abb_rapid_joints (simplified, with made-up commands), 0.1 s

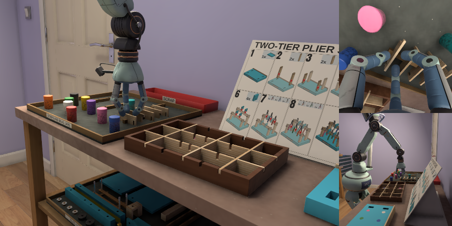R joints -16 23 112 -5 36 1, 416 123 43, 0 0 -100, 95 31 0, 25, tips 0 -20 147, 18 10 147, -18 11 147. Torso joints 230. Base. Camera 84 -712 280, 48 84 -26, 87 -49 4
MoveAbsJ [-15.7,22.7,111.5,-4.6,36.4,1.2], v10, fine, tool0;
g_MoveTo 25.2;
Set_thumb [0.0,-20.2,146.6];
Set_index [17.8,10.2,146.7];
Set_middle [-18.1,10.6,146.6];
Set_torso [230.0];
Set_base [0.0,0.0,0.0];

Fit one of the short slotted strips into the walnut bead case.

MoveAbsJ [-15.7,23.3,111.7,-4.6,35.5,1.2], v50, fine, tool0;
Set_thumb [0.0,-20.0,146.6];
Set_index [17.3,9.9,146.6];
Set_middle [-18.2,10.8,146.6];
